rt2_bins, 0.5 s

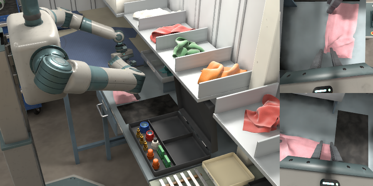R 540 254 17, 42 0 -91, 0 -100 0, 32. L 549 455 20, 6 -31 -95, -98 -18 0, 32. Base. Camera 7 -1286 1191, 28 77 -58, 94 -35 -2

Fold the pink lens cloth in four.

0 127 128 128 128 128 128 237 128 128 127 129 128 126 238 128 128 128
